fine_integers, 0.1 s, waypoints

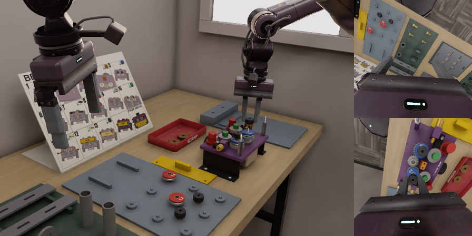R 472 -329 130, 0 1 -100, 92 39 1, 24. L 523 284 304, -4 -14 -99, -36 93 -11, 110. Base. Camera 85 652 541, 51 -77 -38, -82 -57 3
47159,-32904,13045,-17357,-26155,-151,2439,52337,28429,30445,5618,-30188,1966,11000,0,0,0

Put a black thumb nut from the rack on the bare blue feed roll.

47171,-32911,12622,-17515,-26059,-108,2019,52354,28588,30385,5622,-30186,1976,11000,12,6,1
